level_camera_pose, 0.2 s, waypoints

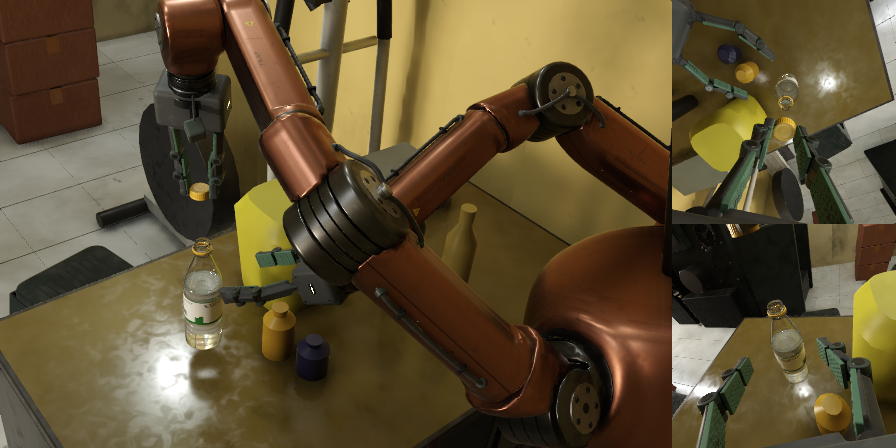R -68 805 963, -78 47 41, 46 0 89, 92. L -148 657 999, 2 98 18, -100 0 9, 30. Camera 989, 5 58 81, 100 -9 0
R483701491422547541546500589092 L463664500502598518400500509030

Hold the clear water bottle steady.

R482703492422547541546500589089 L463664500502598518400500509025
